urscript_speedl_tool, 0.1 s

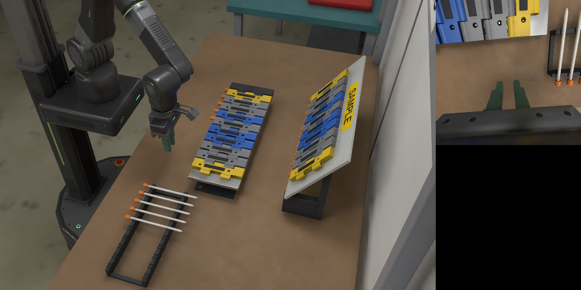R -155 914 927, 1 100 1, -30 1 -95, 19. Base. Camera 1009, -1 70 71, 100 1 0

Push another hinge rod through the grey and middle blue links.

speedl(in_tool([-0.038, 0.263, 0.018, 0.00, -0.04, 0.04]), a=5)
rq_move(212)
set_base([0.000, 0.000, 0.00])
